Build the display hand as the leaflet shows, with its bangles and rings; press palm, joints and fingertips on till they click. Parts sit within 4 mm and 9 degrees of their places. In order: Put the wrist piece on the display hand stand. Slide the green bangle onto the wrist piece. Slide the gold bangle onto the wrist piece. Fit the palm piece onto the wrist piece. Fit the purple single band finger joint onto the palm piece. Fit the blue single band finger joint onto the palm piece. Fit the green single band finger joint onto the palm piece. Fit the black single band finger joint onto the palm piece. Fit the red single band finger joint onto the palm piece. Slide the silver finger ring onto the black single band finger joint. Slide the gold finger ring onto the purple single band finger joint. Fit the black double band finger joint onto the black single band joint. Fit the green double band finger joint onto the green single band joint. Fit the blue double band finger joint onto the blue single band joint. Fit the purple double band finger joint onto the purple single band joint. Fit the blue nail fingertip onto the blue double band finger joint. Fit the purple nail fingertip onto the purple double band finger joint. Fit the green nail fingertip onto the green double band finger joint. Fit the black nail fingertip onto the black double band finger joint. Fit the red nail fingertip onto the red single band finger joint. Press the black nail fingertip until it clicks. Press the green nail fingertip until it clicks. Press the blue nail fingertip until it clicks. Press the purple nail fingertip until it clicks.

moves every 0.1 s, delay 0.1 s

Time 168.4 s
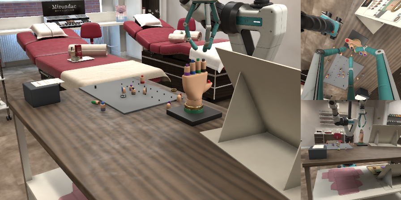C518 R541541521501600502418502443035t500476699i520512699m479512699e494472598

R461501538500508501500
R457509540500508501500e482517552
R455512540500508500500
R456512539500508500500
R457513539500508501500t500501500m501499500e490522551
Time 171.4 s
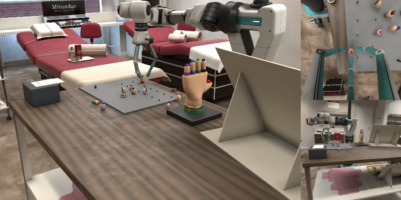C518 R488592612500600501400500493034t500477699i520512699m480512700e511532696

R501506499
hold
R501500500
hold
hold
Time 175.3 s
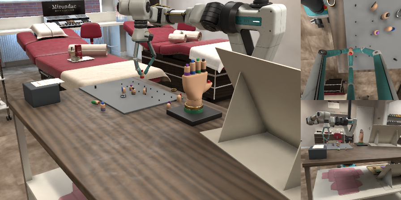C518 R487585610500600500400500493014t500486698i512507698m489506698e508529693

R492484460500495500500e469471471
R491488449500493500500
R493488444500491499500e466462456
R501485442500491500500
R510480443499491500500
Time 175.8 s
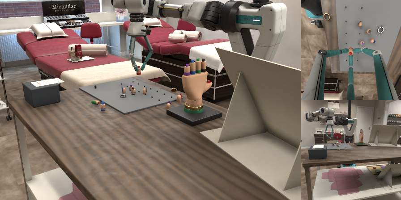C518 R483578591501600501401501484014t500486698i512507698m489506698e492513675

R523476448499491500500e480469458
R532473455499491500500
R536470460499491500500
R539468462499491500500
R539468463499492499500e494472464
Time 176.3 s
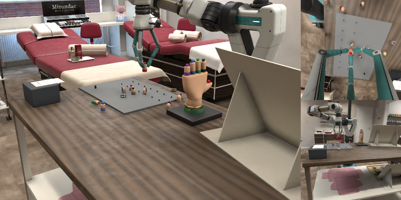C518 R494567569500600501405501470014t500486698i512507698m490506698e485499655

R540470464500492499500
R540472464500491499500
R542475465499491500500e500475460
R543476464499491500500i487490494
R545477463499491499500
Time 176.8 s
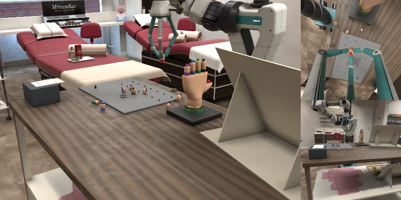C518 R512555553501600501409501458014t500486698i512507698m490506698e485485635

R547480462500491499500e506477453
R547483461500491499500
R546484463500492499500
R544486466499492499500e512484458
R538488471
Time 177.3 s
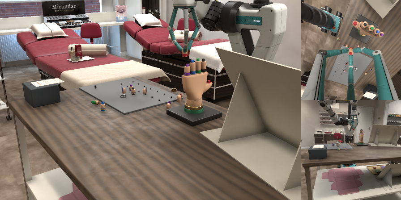C518 R533547537502600501416502446014t500486698i512506698m490506698e489475612

R533491475499496500500
R531498477
R529508478e509496470
R523520483
R514528490
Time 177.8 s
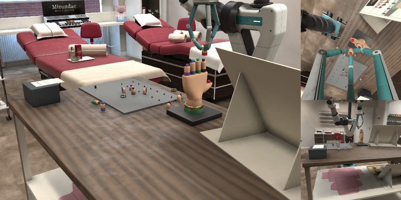C518 R547546526501600501419502442014t500486698i512506698m490506698e495471597

R507531497
R502529499e494511496
R501524500
R501521500
R502517500
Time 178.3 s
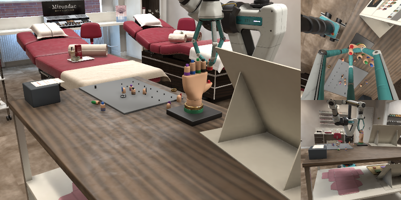C518 R549559524502600500419502442014t500486698i512506698m490506698e493475593

R501514499
R502510499
R502507500
R502504500
hold
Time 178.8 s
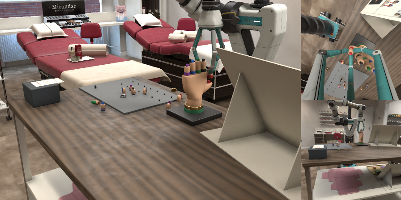C518 R549565524502600500419502442014t500486698i512506698m490506698e492477592

hold
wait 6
R501499500500501500500
R501500499
R501501499500502500500
R500501498500502500500
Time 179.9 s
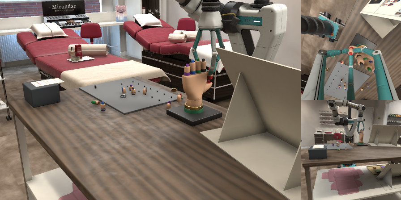C518 R549565524502600500418502443014t500486698i512506698m490506698e492477592

R500501498500502500500
R500500498500502500500
R501500499
hold
R502500500
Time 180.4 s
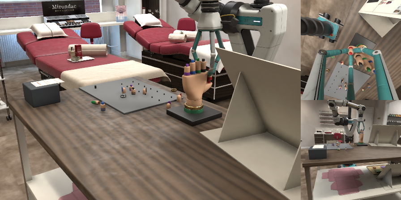C518 R549566523502600500416502445014t500486698i512506698m490506698e492478591

R502501500
R502502500t501510497i485491494m513492494
R502502500
R501502500
R502502500
R502503500
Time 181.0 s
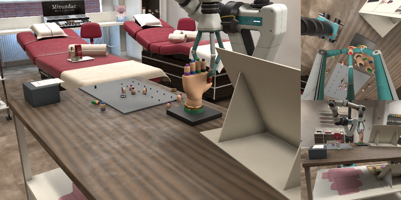C518 R549567524502600500416502445014t500485698i512506698m490505697e492478591

R502503500
R502503499
R501504499
R501504499e500499500
R501505500
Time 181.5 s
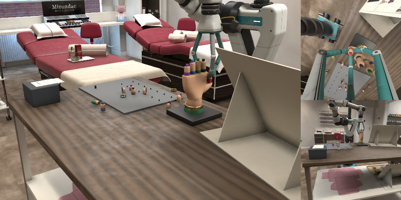C518 R549568523502600500416502445014t500485698i512506698m490505697e492478591

R502505500
R502506500
hold
hold
hold
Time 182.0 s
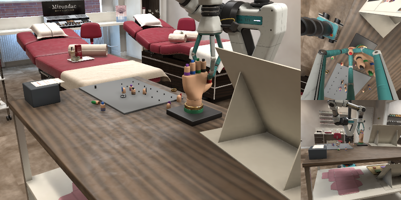C518 R549569523502600500416502445014t500485698i512507698m490505697e492478591

hold
Rt501511497i486490494m513493496
hold
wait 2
R501501500
R501500500
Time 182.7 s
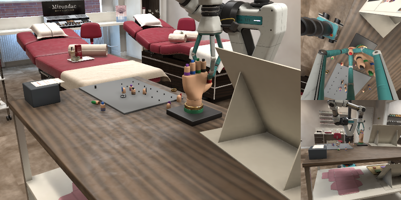C518 R549569524502600500416502445014t500486698i512507698m489506697e492478591

R501498500
R501498500
R501497500
hold
R502497500
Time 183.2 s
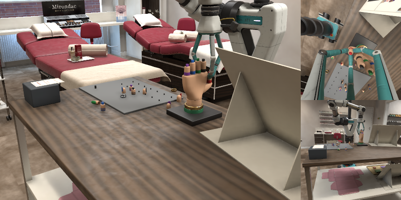C518 R549568524502600500416502445014t500485698i512506698m489505698e492478591

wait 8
R501499500t501508497i489492495m510495496
Rt500503499i496497499m503498499
Rt500499500i501500500m499500500
R502499499t500499500i501501500m499501500
Rt500498500i501501500m498501500
Ri501501500
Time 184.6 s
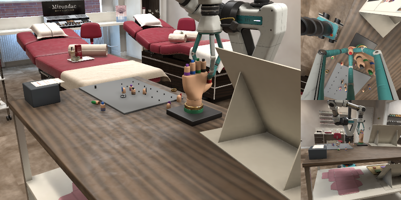C518 R549568523502600500416502445019t500483698i514508698m487507698e492478591

Rt500498500i502501500m499501500
Ri502501500m498501500
Rt500498500i502501500m496502500
Rt500498501i503502501m496503501
Rt500496501i504502501m496503501
R501498500t500496501i504502501m496503501
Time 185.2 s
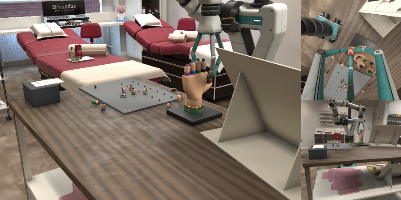C518 R549568523502600500416502445029t500479699i518510699m482510699e492478591

Ri503502500
R502497500
Rt500499500i501501500
hold
hold
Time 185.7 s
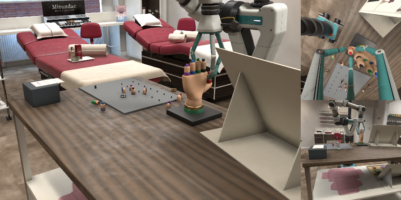C518 R549568523502600500416502445035t500476700i521512699m479512700e492478591

R501495499
R501490499
R502482499
R502475500
R502467499500501501500
R500461500e507486511
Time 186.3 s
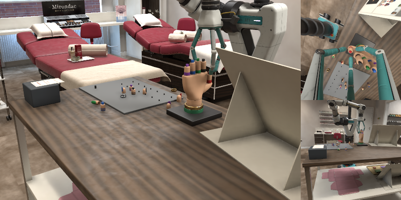C518 R549561523502600500416502445036t500476700i521512699m479512700e493475593

R497453501500502501500
R492450505500503500500t500499500i501500500m499501500
R478465512500504500500e497494528
R464488520501504500500i501501500m499501500
R454509525501504501500
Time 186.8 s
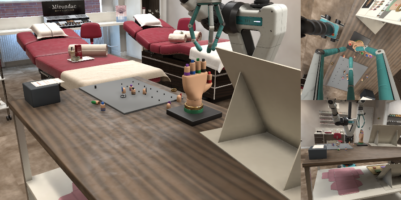C518 R543543526501600499414501449037t500475700i522512699m479512700e494471603

R450519527501504501500m499500500e479523542
R450522527500504501500
R451522527500504501500t500499500i501500500m499500500e484524542
R451523526500504501500
R452524525501503501500t500499500m499501500
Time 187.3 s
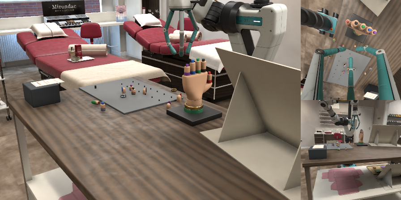C518 R520552537501600500411501454039t500474700i522513699m478513700e485481621

R453524524501503501500e491525537
R453524524501504501500
R452523524500504501500
R452522525500504501500t500499500i501501500e497523534
R452522525500504501500
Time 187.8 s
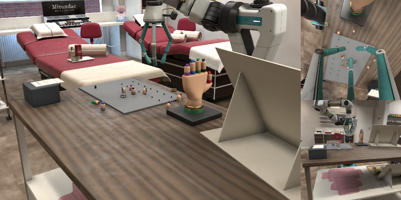C518 R498563548501600500409501459040t500473700i523513699m477513700e482492637

R453522524501504501500
R457522522501503501500
R460522520500503501500e501517520
R467524517500503501500
R473527514500503501500
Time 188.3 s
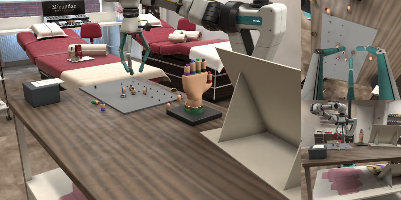C518 R477574558501600500407501464042t500473700i524514699m477513700e482500647

R481530509
R487532506
R494530504
R497528502
R500524501e499507501
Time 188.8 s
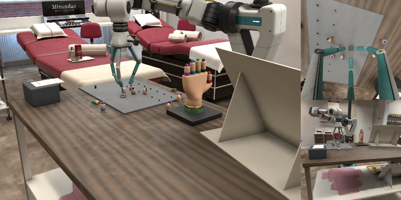C518 R470587561500600500406501466042t500473700i524514699m477513700e481506649

R501521500
R502517500
R502512499
R502509500
R502506500
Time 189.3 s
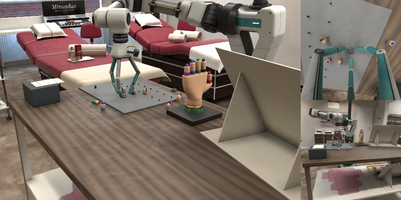C518 R469596562500600500406500466042t500473700i524514699m477513700e480508648

R501503500
hold
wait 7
R501500500t500501500m501499500
R501501500t500505498i494497498m506496498
Rt500503500i498499500m502499500
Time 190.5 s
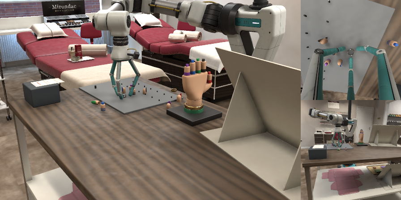C518 R469598562500600500406500466041t500473700i524514699m477513700e480509648

Rt500504500i497498500m504498500
Rt500499501i501500501m500500501
Rt500505499i494496499m507496499
Rt500510497i488493496m513493496
Rt500512496i484491495m517491494
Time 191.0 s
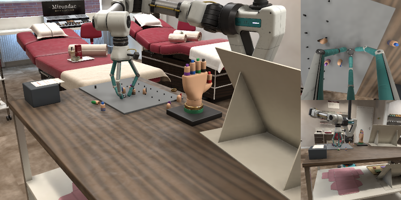C518 R469598562500600500406500466022t500481698i515509698m486508698e480509648

Rt500510497i488493496m513493496
Ri488493497
Rt500505499i493496498m506496498
Rm506496498
hold
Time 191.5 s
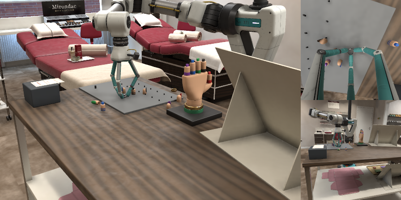C518 R469598562500600500406500466020t500482698i515508698m487508698e480509648

hold
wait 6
R502495500e501494500
R502490500
R502482500
R502477500
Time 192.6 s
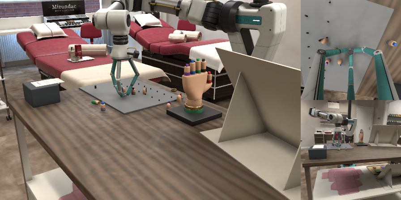C518 R470596562500600500406500466020t500482698i515508698m487508698e480506648

R500469499500499500500
R503461497
R511455494500497500500
R519451490500496500500e504480494
R529454484501494500500
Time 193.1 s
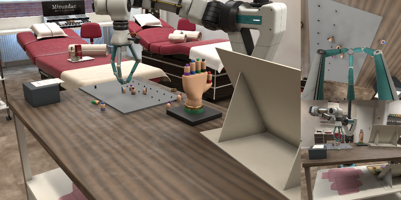C518 R472579560500600500407500463020t500482698i515508698m487508698e482501648

R537458480501494500500t500505499i492495497m506495498
R543464476500494500500
R546467474500495500500
R547469473500495500500e502479474
R549469473500495500500
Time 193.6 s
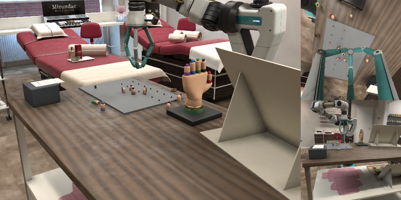C518 R490563550500600500411500455020t500482698i514508698m487507698e483491638

R549469473500494499500
R550469474500494499500e506477470
R549471473500494499500i494495498
R548471472500495500500
R547473472500495500500
